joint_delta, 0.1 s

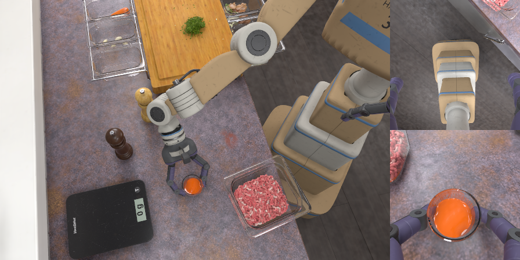R joints 65 5 66 27 34 -76 -40, 600 -310 940, 42 61 -68, 82 -57 0, 43, tips 0 -31 146, 0 28 146. L joints 141 -14 -119 83 -51 53 -77, 347 -4 1189, 0 0 -100, 0 -100 0, 126, tips 0 75 146, 0 -74 147. Torso joints 600. Camera 757 -202 1763, -34 -21 -92, -53 85 0

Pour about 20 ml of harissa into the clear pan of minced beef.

R498500503497494505502485t500517496i500475492
